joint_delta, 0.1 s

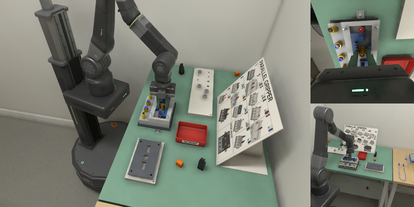R joints -2 28 102 0 50 76, 466 -50 68, 0 0 -100, 96 28 0, 26. Torso joints 430. Base. Camera 773 -735 774, -33 65 -68, 89 45 -1

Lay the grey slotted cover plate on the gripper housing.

R500500500500500500507
